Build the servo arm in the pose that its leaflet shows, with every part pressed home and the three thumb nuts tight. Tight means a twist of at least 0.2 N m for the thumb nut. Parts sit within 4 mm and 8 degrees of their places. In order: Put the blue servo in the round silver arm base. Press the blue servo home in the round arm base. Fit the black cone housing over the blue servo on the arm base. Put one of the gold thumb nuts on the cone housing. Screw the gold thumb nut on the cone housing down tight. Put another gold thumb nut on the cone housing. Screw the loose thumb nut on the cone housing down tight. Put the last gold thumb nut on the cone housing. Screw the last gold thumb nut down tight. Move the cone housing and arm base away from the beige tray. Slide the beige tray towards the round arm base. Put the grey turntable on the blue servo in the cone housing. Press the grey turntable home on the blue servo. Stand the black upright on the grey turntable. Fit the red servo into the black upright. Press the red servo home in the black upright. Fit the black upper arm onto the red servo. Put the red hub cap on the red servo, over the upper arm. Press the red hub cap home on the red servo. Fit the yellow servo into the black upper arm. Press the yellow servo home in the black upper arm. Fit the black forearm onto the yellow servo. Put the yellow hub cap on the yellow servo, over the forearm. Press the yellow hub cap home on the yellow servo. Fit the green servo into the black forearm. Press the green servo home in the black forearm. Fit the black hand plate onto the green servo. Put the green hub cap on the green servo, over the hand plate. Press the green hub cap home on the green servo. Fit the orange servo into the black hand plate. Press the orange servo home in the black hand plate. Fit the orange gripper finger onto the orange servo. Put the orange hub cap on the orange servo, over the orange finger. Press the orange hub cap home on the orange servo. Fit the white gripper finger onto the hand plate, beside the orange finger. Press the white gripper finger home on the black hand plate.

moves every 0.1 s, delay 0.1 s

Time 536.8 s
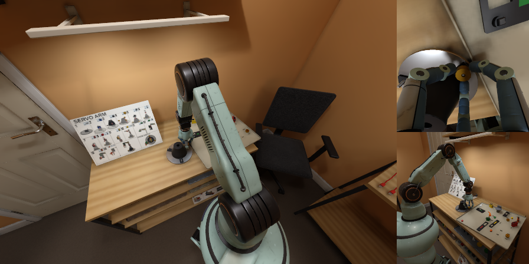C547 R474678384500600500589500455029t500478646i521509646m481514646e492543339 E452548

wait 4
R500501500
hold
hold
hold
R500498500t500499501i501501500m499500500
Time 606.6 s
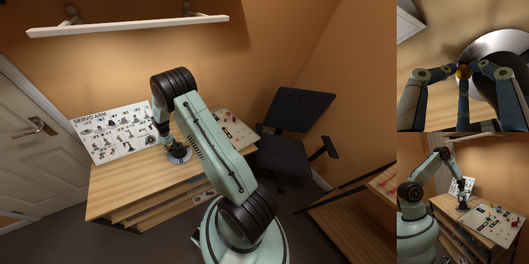C547 R445678375500600500586500450026t500479646i521508646m485511645e476547332 E452548

Rt500498500i500501500m497501500
Rt500498500i499502500m497501500
Rm497500501
Rt500499500i500502500m497500501
hold
Ri500502500
hold
R501500500500497500500
R501500501500490500500
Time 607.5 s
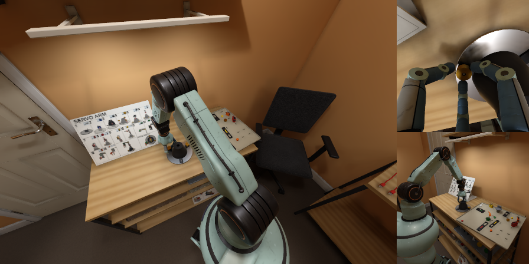C547 R445678375500600500587500450031t500476646i521511646m479512646e476547332 E452548

R501500501500485500500i500502501
R501500501500483500500
R500500501500484500500i500500501
R500500501500484500500t500499500i500499499
R501500500500484500500i500499499
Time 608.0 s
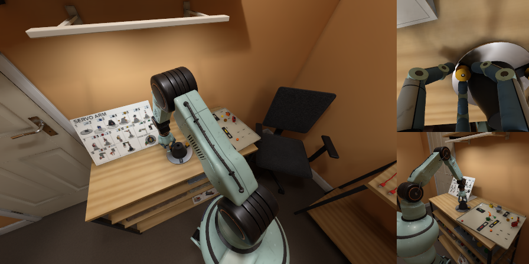C547 R445678375500600500597500477032t500476646i521513647m479512646e477547332 E452548

R501500500500484500500
R500500501500488500500
R500500501500494500500
hold
hold
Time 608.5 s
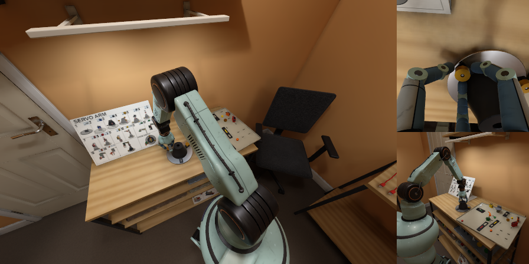C547 R445678375500600500600500498033t500475646i521512646m478511646e477547332 E452548

Rt500504500i496498500m505499500
hold
Rt500504500m505498500
Rt500504501i496498501m505498500
Rt500504501m505498500
Rt500501500i499500500m502500500
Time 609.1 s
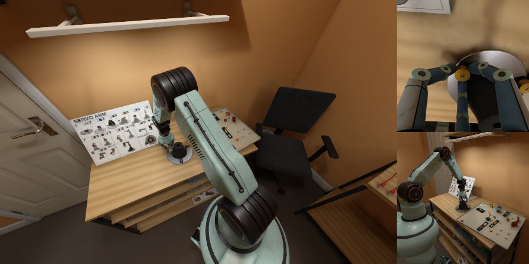C547 R445678375500600500600500497024t500480647i517510647m482509647e477547332 E452548

Rt500511494i486492491m516492491
Rt500522487i473484480m528485480
Rt500529481i466480471m536480470
Ri467480473m535481471
hold
Rt500527483
hold
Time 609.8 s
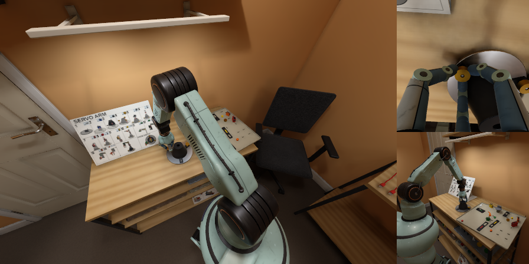C547 R445679375500600500600500497019t500483645i514510645m485508646e477547332 E452548

R501499500500501501500
R501499500500505501500
R500499500500509500500
R500499500500511500500
R500499500500511500500m533479472
R500499500500511500500
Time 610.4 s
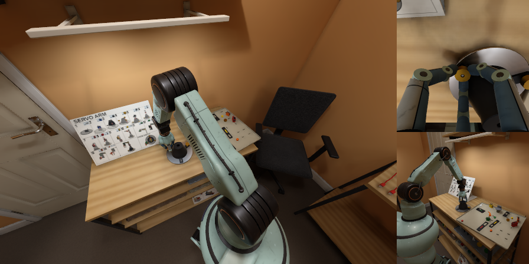C547 R445679375500600500599500486018t500483646i515509645m486510646e477547333 E452548

R500499500500511500500m531477473
R500499501500512500500
R500499501500512500500
R500499501500512500500i465484473m528475474
R500499501500511501500
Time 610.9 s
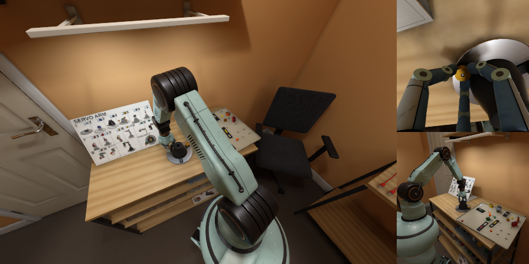C547 R445679375500600500594500465018t500482646i517506646m488511645e477547333 E452548

R500499501500509501500
R500499501500506500500i464485473m527474474
R500499502500505500500
R500499502500504500500i463486473m526473474
R500499501500504500500
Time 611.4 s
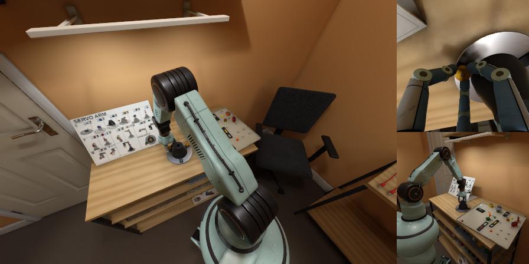C547 R445679375499600500588500452018t500482646i517506646m488511645e477547333 E452548

R500499501500504500500m526472474
R500499501500503500500
Ri463486472m526471473
hold
hold
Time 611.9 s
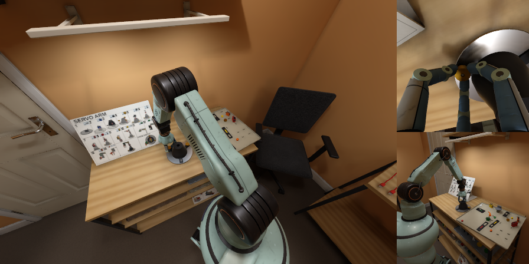C547 R445679375500600500586500448018t500482646i517507646m488510645e477547333 E452548

R500500500500500500500t501528483i463487473m525471473
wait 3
Rt501528482m525470473
Rt501515492i480492489m515483488
Rt500501500i499500500m501500500
Rt500498500i502501500m498501500
Rt500496500i503502500m496502500
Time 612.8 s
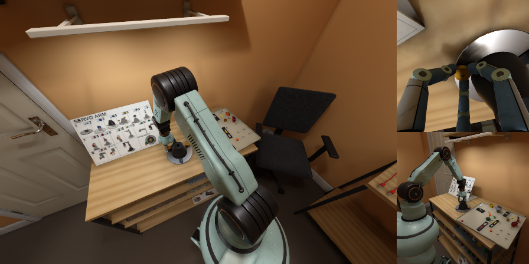C547 R445679375500600500586500449020t500481646i517508646m487510646e477547333 E452548

hold
Ri501502500
Rt500501500i501502500
Rt500501500
Ri501502500
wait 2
R500498500t500495500i505506501m494502500
R500495500i506507501m493502500
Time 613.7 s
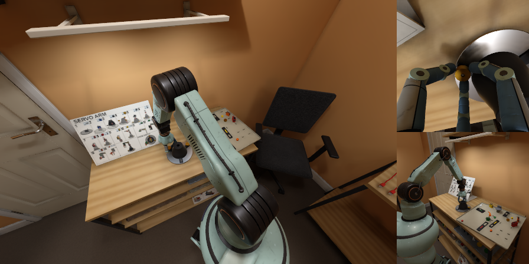C547 R445679375500600500586500448027t500478646i520509645m483513646e477547333 E452548

R501490500i506507501
R501483500t500498501i504506501m497500501
R500473500i501502501
R500464500i499499500
R500458500i498497500
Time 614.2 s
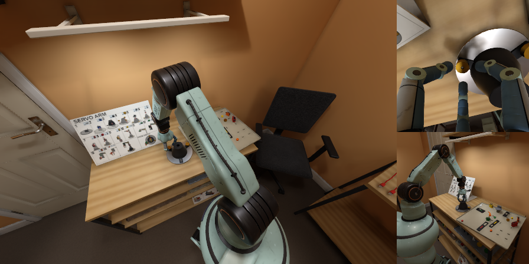C547 R445671375499600500586500448041t500472647i526517647m476514647e479542330 E452548

R500454500
R500458500
R500463500
R500475500
R500484500
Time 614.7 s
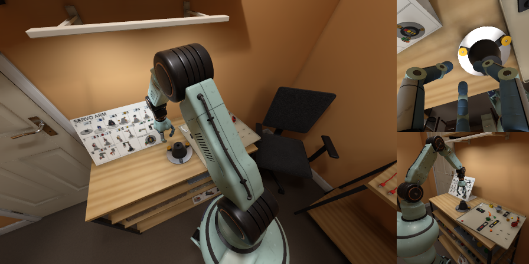C547 R445648375499600500586501448039t500472647i525514647m476514647e486530321 E452548

R500492500
hold
hold
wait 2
B499498500
B496491500
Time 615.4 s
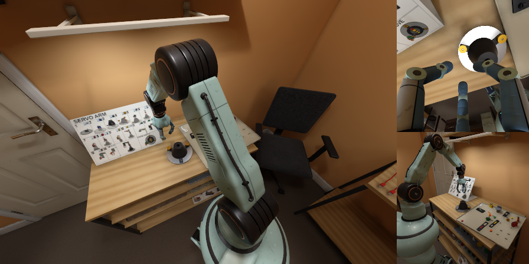C547 R445644375500600500586500448039t500472647i524514647m476514647e487528320 E452548

B493483500
B491477500
B491476500
B492481500
B496490500
